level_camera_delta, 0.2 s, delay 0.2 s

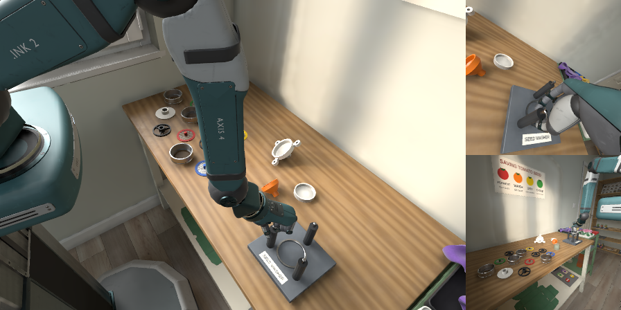R 106 619 331, 0 100 0, 100 0 3, 3, tips 7 33 124, 24 58 126, 6 45 69. Camera 718, 0 72 69, 100 0 0

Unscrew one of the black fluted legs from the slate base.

R500501500500500500501t493499500i507500500m500500499
